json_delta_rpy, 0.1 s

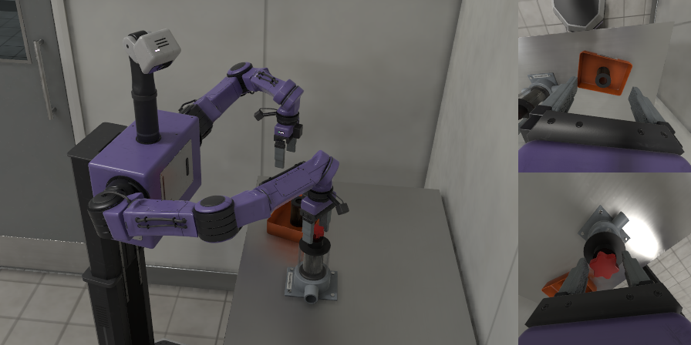R 526 28 194, 0 0 -100, -40 -92 0, 62. L 358 293 251, 0 0 -100, 6 100 0, 94. Base. Camera 776 -1259 1238, -26 80 -55, 95 32 2

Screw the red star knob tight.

{"right": {"position": {"x": -0.2, "y": 0.3, "z": -0.4}, "rotation": {"roll": 0.0, "pitch": 0.0, "yaw": 11.2}}}
